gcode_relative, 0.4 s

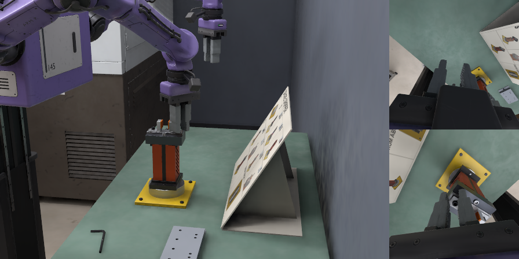R 461 6 203, 0 0 -100, -60 -80 0, 19. L 459 338 331, 0 0 -100, 72 -69 0, 28. Base. Camera 838 -1147 593, -27 91 -31, 96 28 0

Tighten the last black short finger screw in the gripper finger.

T1 G91 G1 X0.6 Y1.0 Z-0.6 A0.0 B0.0 C5.4 S23.5
